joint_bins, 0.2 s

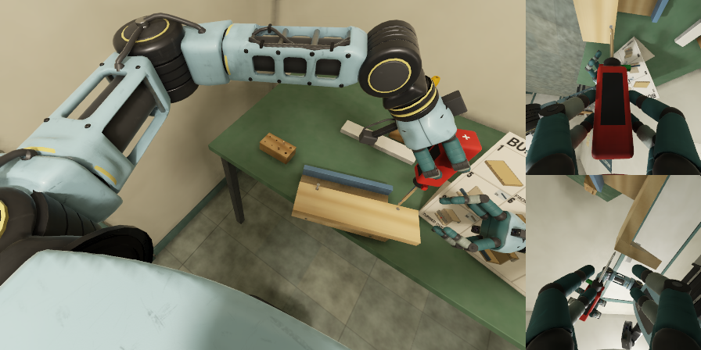R joints 57 49 -87 50 -5 96 -58, 474 -233 213, -12 99 1, -89 -10 -44, 49, tips 18 -32 131, 19 32 131, -19 32 131, -19 -32 131. L joints 92 21 -86 98 91 -49 -86, 475 -137 361, 18 -70 -69, 96 27 -2, 35, tips 19 24 129, 19 -27 130, -19 -27 130, -19 23 130. Torso joints 769. Base. Head 27 56. Camera 118 30 676, 49 25 -83, 45 -89 0

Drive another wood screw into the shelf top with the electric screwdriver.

121 137 137 141 125 120 99 111 128 128 128 128 128 128 128 128 128 128 128 128 130 128 129 128 130 127 128 44 128 128 128 128 128 128 128 128 128 128 128 128 125 128 128 128 128 128
